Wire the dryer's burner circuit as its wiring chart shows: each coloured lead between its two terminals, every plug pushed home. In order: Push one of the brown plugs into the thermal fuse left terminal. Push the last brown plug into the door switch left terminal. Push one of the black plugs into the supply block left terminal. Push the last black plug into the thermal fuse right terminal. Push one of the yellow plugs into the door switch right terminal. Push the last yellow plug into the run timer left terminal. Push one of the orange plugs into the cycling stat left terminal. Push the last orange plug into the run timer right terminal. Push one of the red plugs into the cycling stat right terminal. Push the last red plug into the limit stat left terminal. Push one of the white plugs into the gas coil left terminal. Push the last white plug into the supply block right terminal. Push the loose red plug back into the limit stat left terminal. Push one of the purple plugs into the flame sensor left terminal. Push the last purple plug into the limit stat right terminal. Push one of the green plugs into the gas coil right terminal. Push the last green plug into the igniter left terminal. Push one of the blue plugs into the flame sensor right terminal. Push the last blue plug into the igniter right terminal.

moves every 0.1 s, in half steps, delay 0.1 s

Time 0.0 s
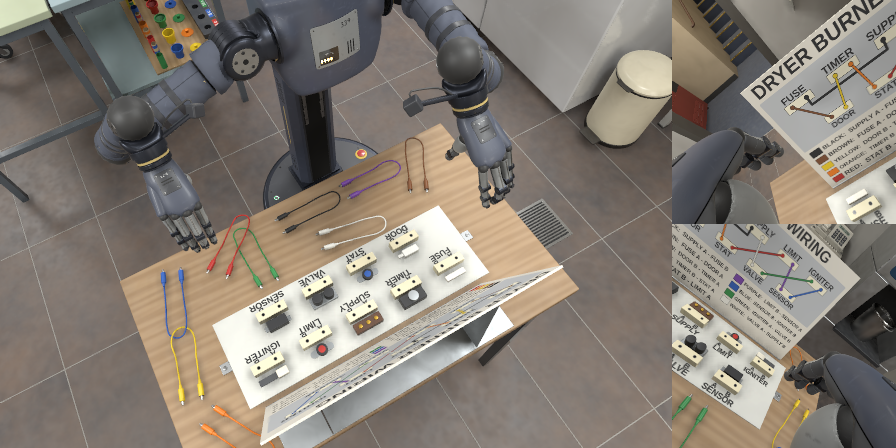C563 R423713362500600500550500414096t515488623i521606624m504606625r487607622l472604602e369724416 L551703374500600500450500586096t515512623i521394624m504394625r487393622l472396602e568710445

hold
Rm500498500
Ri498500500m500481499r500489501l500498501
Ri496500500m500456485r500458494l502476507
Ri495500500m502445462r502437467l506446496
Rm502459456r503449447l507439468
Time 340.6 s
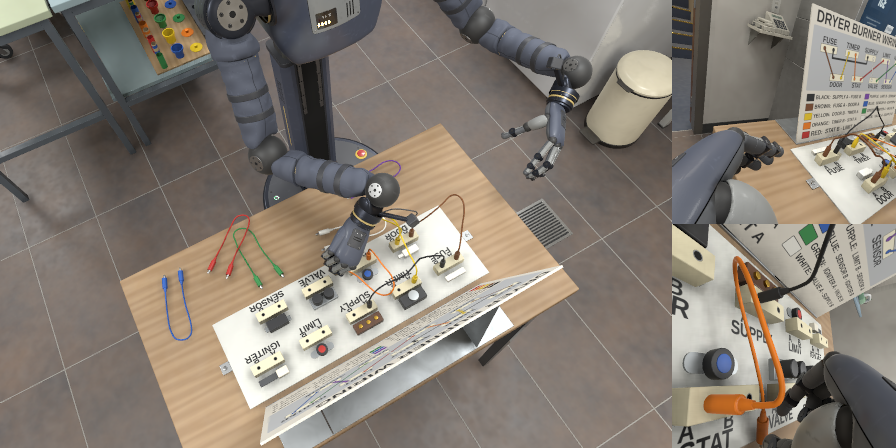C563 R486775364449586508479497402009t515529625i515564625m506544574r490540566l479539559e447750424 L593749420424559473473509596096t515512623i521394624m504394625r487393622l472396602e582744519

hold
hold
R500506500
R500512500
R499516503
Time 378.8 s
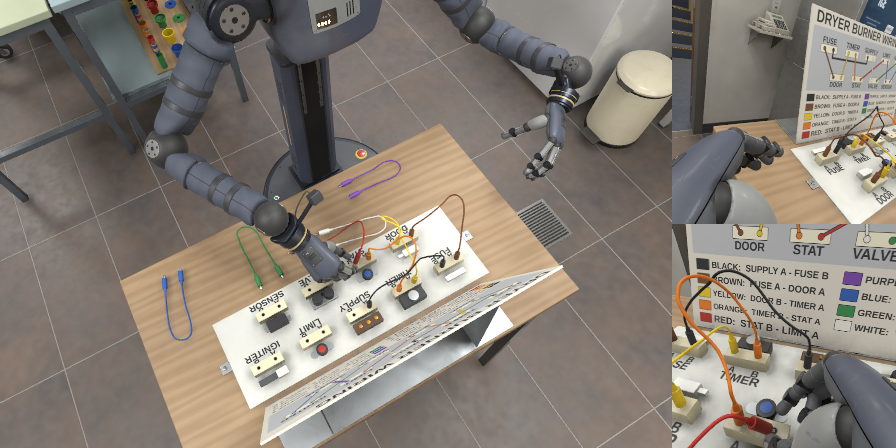C563 R495771362551584521546494412009t515529624i516564625m507543574r490540565l479539559e392734419 L593749420424559473473509596096t515512623i521394624m504394625r487393622l472396602e582744519

R503494507478494515500
R505494506477494513500
R505496506477496513500
R505496506478496515500
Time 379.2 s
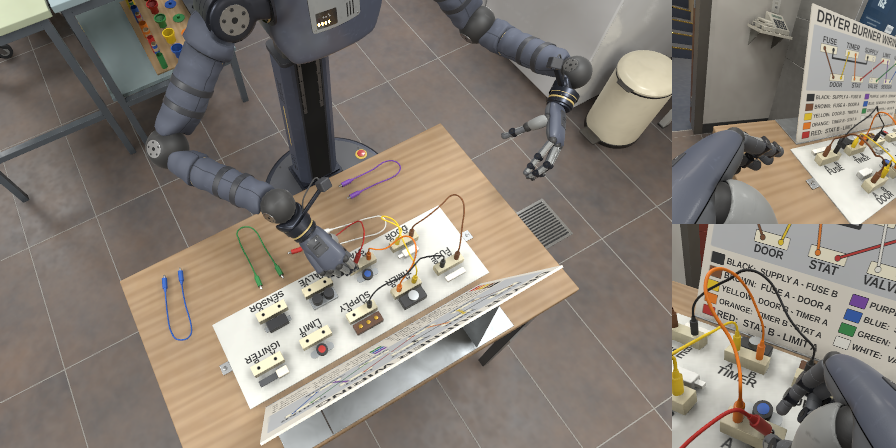C563 R495770363541591508550485415010t515529624i516564625m507543574r490540566l478539559e393735420 L593749420424559473473509596096t515512623i521394624m504394625r487393622l472396602e582744519

R503496507476494516500
R503496505476494516500
R503496505479496512500
R504498505485496510500
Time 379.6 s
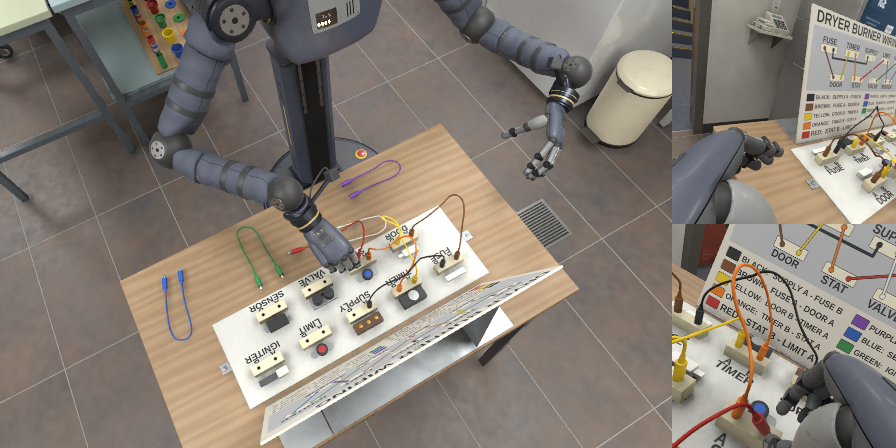C563 R496769363531595494556477420010t515529624i516564625m507543574r490540566l478539559e395737420 L593749420424559473473509596096t515512623i521394624m504394625r487393622l472396602e582744519

R503500505488498508500
R502500504490498507500
hold
hold
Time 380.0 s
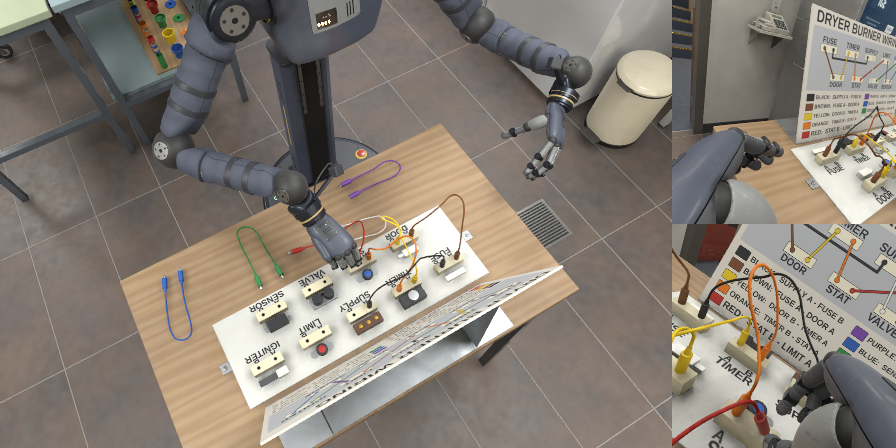C563 R496769364526596488558474423010t515529624i516564625m507543574r490540566l478539559e395738421 L593749420424559473473509596096t515512623i521394624m504394625r487393622l472396602e582744519

hold
R504502503
R510504506
R513506509
R512506507
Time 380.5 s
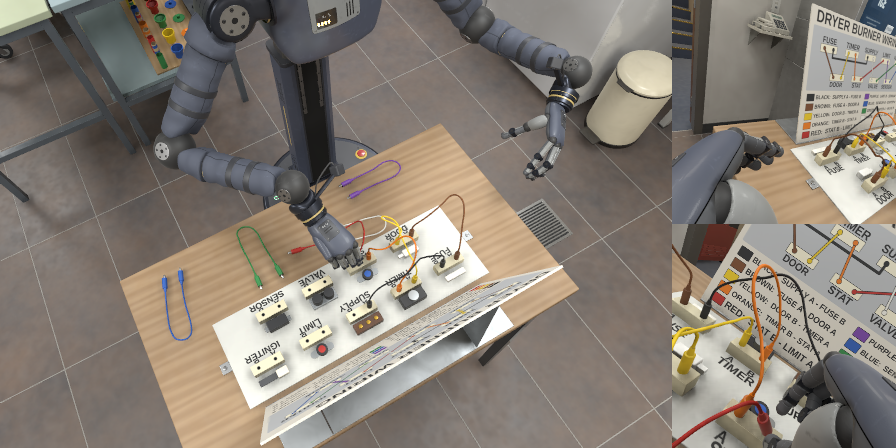C563 R497769365526596488558474423010t515529624i516564625m507543574r490540566l478539559e397739421 L593749420424559473473509596096t515512623i521394624m504394625r487393622l472396602e582744519

R510506506
R507506505
hold
hold
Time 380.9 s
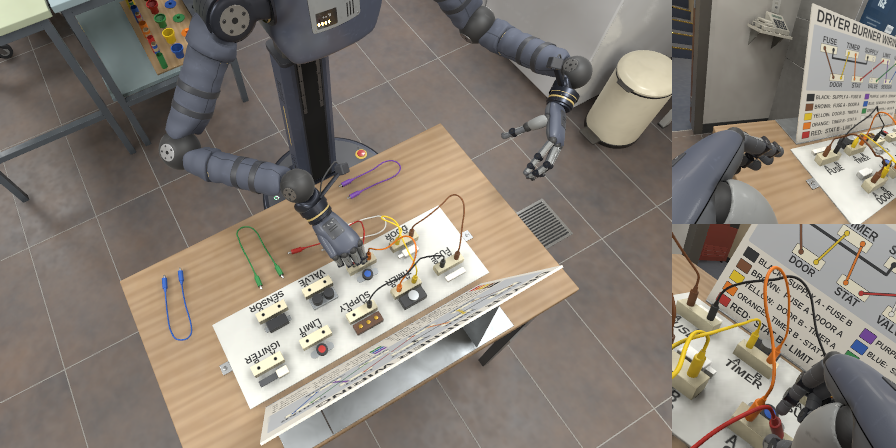C563 R499771366526596488558474423010t515529624i516564625m507543574r490540566l478539559e398740422 L593749420424559473473509596096t515512623i521394624m504394625r487393622l472396602e582744519

hold
Rt500505500i500497500
hold
Ri500496500
Rt499504500i500496500
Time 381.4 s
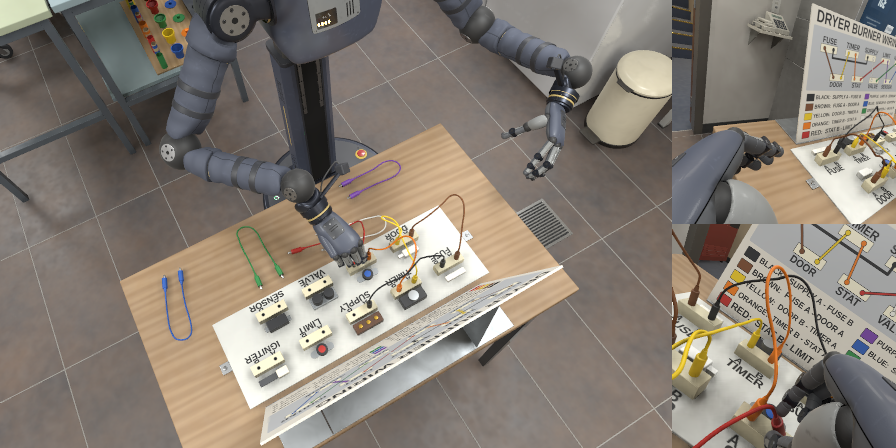C563 R499771366526596488558474423004t516533624i516562625m507543574r490540566l478539559e398740422 L593749420424559473473509596096t515512623i521394624m504394625r487393622l472396602e582744519

Rt499504500i500496500
Ri500496500
Rt500501499i500498499
Rt501506498i501494498m500500499r500500498l501500499
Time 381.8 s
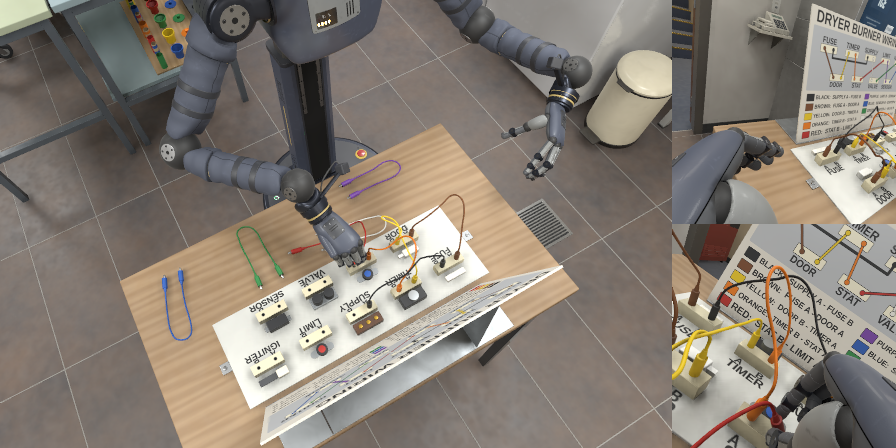C563 R499771366526596488558474423001t515535625i516559626m507543574r490540566l478539559e398740422 L593749420424559473473509596096t515512623i521394624m504394625r487393622l472396602e582744519

Rt501508497i501492497m500500497r500500497l501500497
Ri501493498
Rt501508498m500500497r500500497
Rm500500497r500500497l500500498
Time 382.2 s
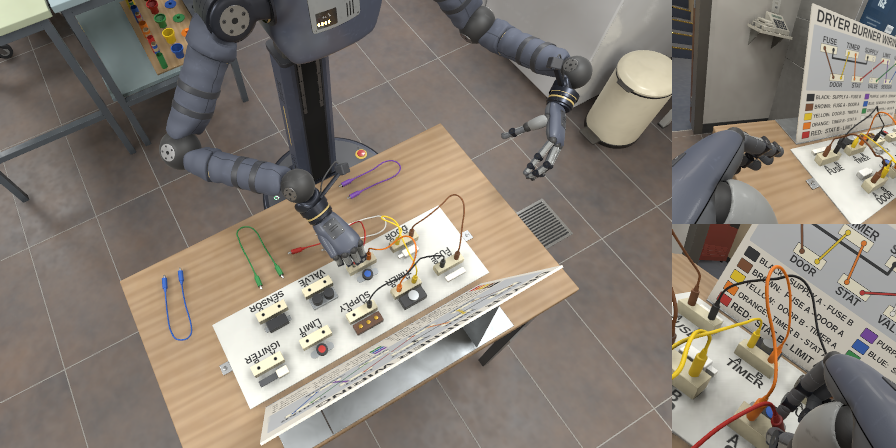C563 R499771366526596488558474423000t515536624i516558625m507544571r490540562l479540556e398740422 L593749420424559473473509596096t515512623i521394624m504394625r487393622l472396602e582744519

Rm500500497l500500498
Rm500500497r500500497l500500498
Rm500500497l500501498
Rm500500497r500501497l500501498
hold
R499500498503500496500m500500497r500501498l500501498
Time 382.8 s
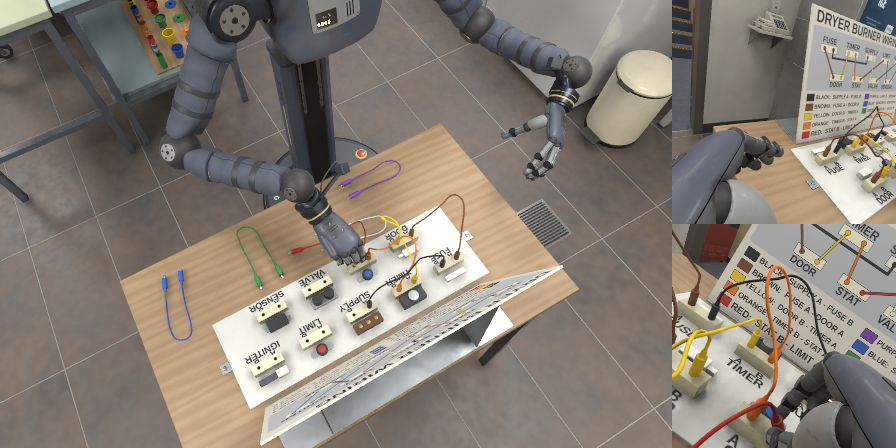C563 R499771366526596488558474423000t515536624i516559625m507544566r490541558l479541553e398740422 L593749420424559473473509596096t515512623i521394624m504394625r487393622l472396602e582744519

R498500496508500494500
R495498494515498489500
R493498490522496485500m500501499r500501499
R492498488524496482500
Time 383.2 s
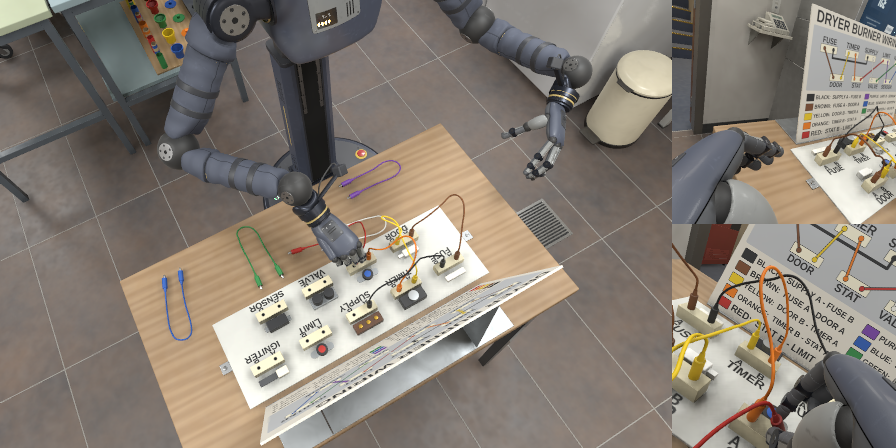C563 R499771366532595496557477421000t515536624i516559625m507544564r490541557l478541551e396737420 L593749420424559473473509596096t515512623i521394624m504394625r487393622l472396602e582744519

R492498488526496481500
R490498489526496481500
R490500489526498481500
R490500489527498483500
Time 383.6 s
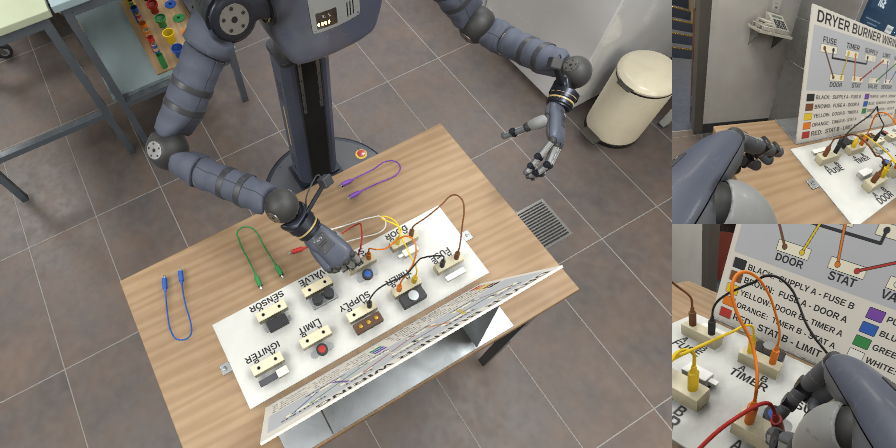C563 R498770364545588514557484419001t516536624i516559625m507545563r490542556l478541551e392732417 L593749420424559473473509596096t515512623i521394624m504394625r487393622l472396602e582744519

R492502488525496483500
R493500490524496484500
R494500492520498486500
R497500495515498489500
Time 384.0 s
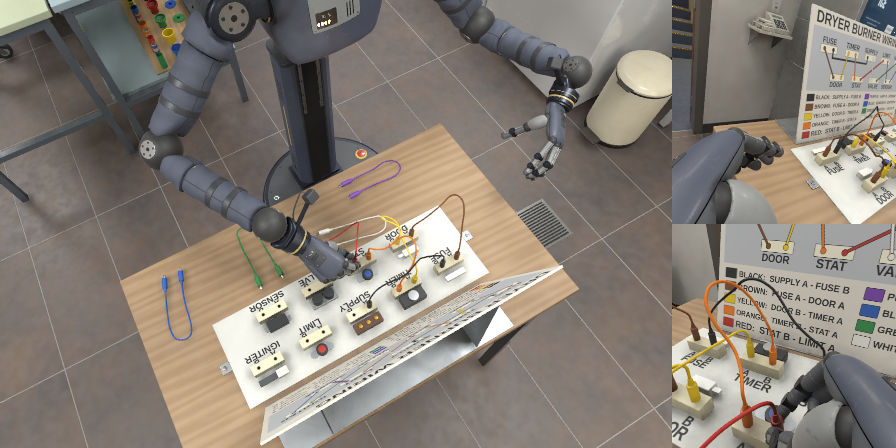C563 R496770362554578531557492418001t516536624i516559625m507545563r490542556l478541551e392730415 L593749420424559473473509596096t515512623i521394624m504394625r487393622l472396602e582744519

R498500496510498493500
R499500498507500497500
R500500500504500498500
Rt500508498i501492498r500501499
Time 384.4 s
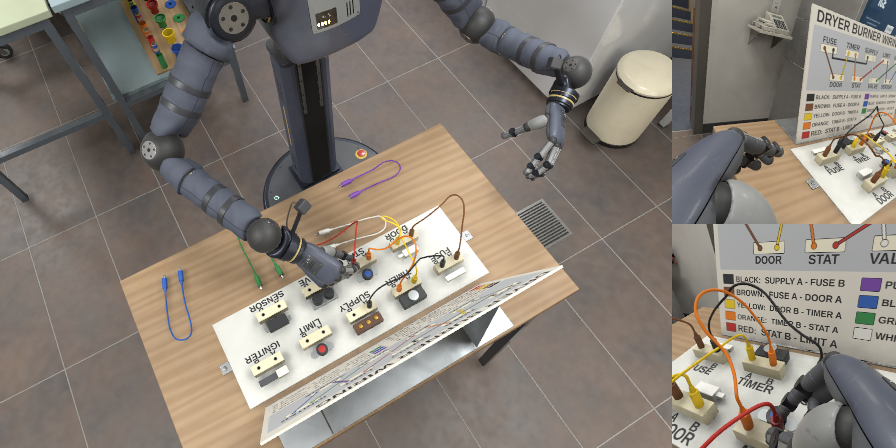C563 R496770362558573536557495418000t515537624i516558625m507545563r490542556l478541551e393730415 L593749420424559473473509596096t515512623i521394624m504394625r487393622l472396602e582744519

hold
hold
Rt501507498i502492498
hold
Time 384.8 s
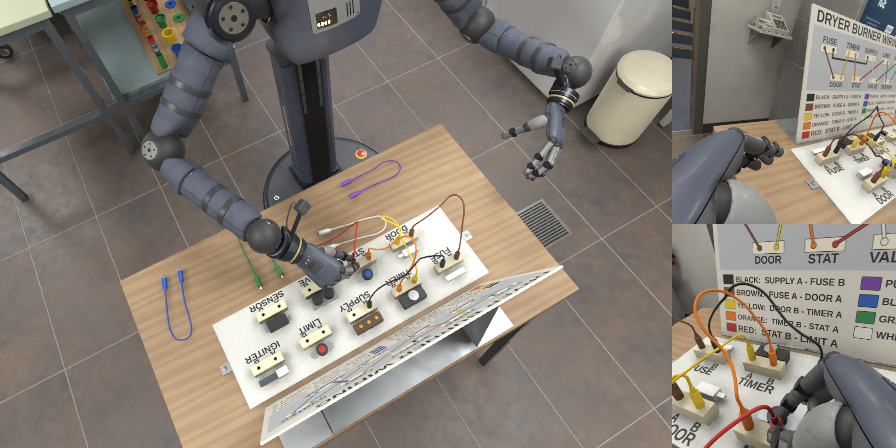C563 R496770362558573536558495418000t515538624i516557625m507545563r490543556l478541551e393730415 L593749420424559473473509596096t515512623i521394624m504394625r487393622l472396602e582744519

hold
hold
hold
hold
